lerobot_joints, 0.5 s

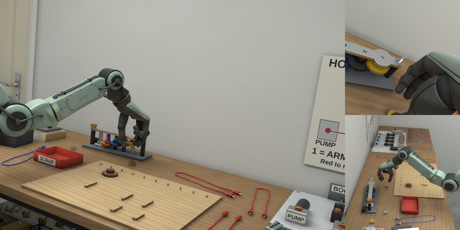R joints 19 36 82 0 -81 0, 758 -218 85, -1 0 -100, 95 -33 0, 35, tips 19 29 149, 31 83 150, 8 83 150, -13 49 80. Torso joints 641. Base. Camera -389 -1023 439, 86 48 -17, 50 -86 12
{"j1.pos": 19.4, "j2.pos": 36.1, "j3.pos": 81.6, "j4.pos": 0.0, "j5.pos": -81.0, "j6.pos": -0.4, "grip.pos": 31, "thumb_x.pos": 18.8, "thumb_y.pos": 28.6, "thumb_z.pos": 148.6, "index_x.pos": 30.6, "index_y.pos": 83.2, "index_z.pos": 149.8, "middle_x.pos": 8.4, "middle_y.pos": 83.2, "middle_z.pos": 149.9, "ring_x.pos": -13.5, "ring_y.pos": 48.7, "ring_z.pos": 79.6, "t1.pos": 641.5, "forward.pos": 0.0, "left.pos": 0.0, "turn_left.pos": 0.0}

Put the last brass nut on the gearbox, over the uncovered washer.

{"j1.pos": 23.3, "j2.pos": 35.0, "j3.pos": 76.8, "j4.pos": 8.2, "j5.pos": -75.7, "j6.pos": -12.9, "grip.pos": 31, "thumb_x.pos": 18.4, "thumb_y.pos": 28.4, "thumb_z.pos": 148.4, "index_x.pos": 30.7, "index_y.pos": 83.7, "index_z.pos": 150.0, "middle_x.pos": 8.4, "middle_y.pos": 83.1, "middle_z.pos": 149.9, "ring_x.pos": -13.5, "ring_y.pos": 48.3, "ring_z.pos": 79.2, "t1.pos": 641.5, "forward.pos": 0.1, "left.pos": 0.0, "turn_left.pos": 0.0}
